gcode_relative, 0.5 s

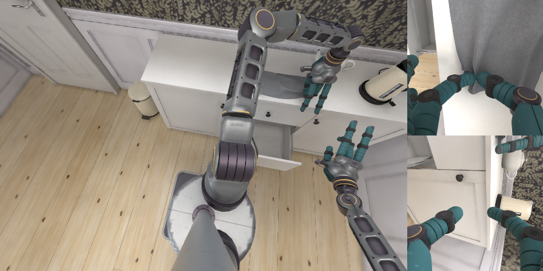R 610 476 884, 19 91 -37, 8 36 93, 50, tips 0 -40 232, 37 164 207, 0 38 234, -37 164 207. L 467 801 892, 5 -3 -100, -8 100 -4, 0, tips 0 17 230, 37 -125 232, 0 -10 230, -37 -142 225. Camera -35 62 1736, -8 36 -93, 98 19 0

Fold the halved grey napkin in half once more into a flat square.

T1 G91 G1 X9.6 Y0.5 Z-0.2 A-0.1 B-0.2 C-1.8 S50.6
T2 G91 G1 X4.9 Y-59.2 Z0.3 A0.0 B-0.2 C-10.5 S0.0
